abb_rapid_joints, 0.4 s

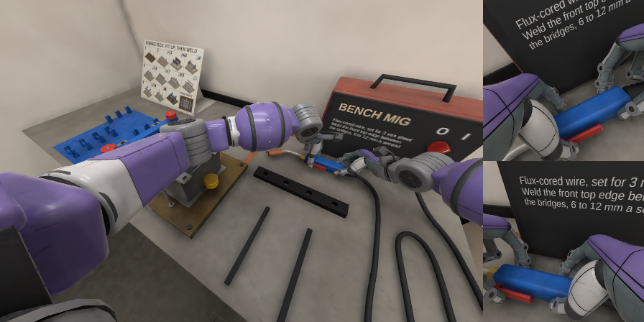R joints 120 30 -119 76 81 -15 70, 664 -46 20, -2 56 -83, 100 0 -2, 28, tips 16 25 124, 24 68 125, 5 68 125, -10 43 56. L joints 96 23 -71 76 47 -63 56, 659 40 20, -5 -20 -98, -100 1 5, 40, tips 15 -19 124, 24 -74 126, 7 -74 126, -10 -43 56. Torso joints 380. Base. Camera 171 42 438, 60 36 -71, 52 -85 0
T_ROB_R: MoveAbsJ [120.4,29.7,-119.2,75.5,81.3,-15.1,70.1], vmax, fine, tool0;
T_ROB_R: g_MoveTo 27.7;
T_ROB_R: Set_thumb [15.8,25.1,124.1];
T_ROB_R: Set_index [23.8,67.8,125.3];
T_ROB_R: Set_middle [5.5,67.9,125.1];
T_ROB_R: Set_ring [-9.9,43.3,55.6];
T_ROB_L: MoveAbsJ [96.4,23.3,-70.6,75.5,46.6,-63.1,55.9], vmax, fine, tool0;
T_ROB_L: g_MoveTo 39.8;
T_ROB_L: Set_thumb [15.3,-19.1,124.3];
T_ROB_L: Set_index [23.9,-73.8,125.7];
T_ROB_L: Set_middle [6.8,-73.9,126.0];
T_ROB_L: Set_ring [-10.3,-43.4,55.8];
Set_torso [379.6];
Set_base [0.0,0.0,0.0];

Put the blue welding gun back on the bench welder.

T_ROB_R: MoveAbsJ [120.4,29.6,-119.3,75.5,81.3,-15.2,70.2], vmax, fine, tool0;
T_ROB_R: g_MoveTo 32.4;
T_ROB_R: Set_thumb [15.4,22.1,124.6];
T_ROB_R: Set_index [23.9,70.8,125.6];
T_ROB_R: Set_middle [5.6,70.5,125.4];
T_ROB_R: Set_ring [-9.9,43.3,55.5];
T_ROB_L: MoveAbsJ [96.3,23.3,-70.5,75.6,46.5,-63.1,56.0], vmax, fine, tool0;
T_ROB_L: g_MoveTo 44.2;
T_ROB_L: Set_thumb [15.2,-17.6,124.4];
T_ROB_L: Set_index [23.7,-76.9,126.0];
T_ROB_L: Set_middle [6.8,-76.9,126.2];
T_ROB_L: Set_ring [-10.2,-43.4,55.7];
Set_base [-0.1,0.0,0.0];
